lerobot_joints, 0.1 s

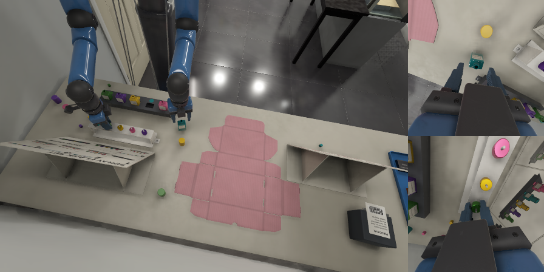R joints -22 13 78 0 -91 -99, 481 -56 84, -1 0 -100, 86 50 -1, 21. L joints 7 -7 104 0 -97 14, 389 256 102, 0 0 -100, 36 -93 0, 56. Torso joints 845. Base. Camera 813 396 827, -44 -3 -90, -18 98 6
{"right_j1.pos": -21.6, "right_j2.pos": 12.7, "right_j3.pos": 77.6, "right_j4.pos": 0.2, "right_j5.pos": -90.7, "right_j6.pos": -98.6, "right_grip.pos": 23, "left_j1.pos": 7.4, "left_j2.pos": -7.1, "left_j3.pos": 103.9, "left_j4.pos": 0.0, "left_j5.pos": -97.1, "left_j6.pos": 13.7, "left_grip.pos": 60, "t1.pos": 845.0, "forward.pos": 0.0, "left.pos": 0.0, "turn_left.pos": 0.0}

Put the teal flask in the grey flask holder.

{"right_j1.pos": -21.6, "right_j2.pos": 12.5, "right_j3.pos": 81.8, "right_j4.pos": 0.2, "right_j5.pos": -94.7, "right_j6.pos": -98.6, "right_grip.pos": 13, "left_j1.pos": 7.4, "left_j2.pos": -7.0, "left_j3.pos": 103.8, "left_j4.pos": -0.1, "left_j5.pos": -97.0, "left_j6.pos": 13.7, "left_grip.pos": 60, "t1.pos": 845.0, "forward.pos": 0.1, "left.pos": -0.2, "turn_left.pos": 0.0}
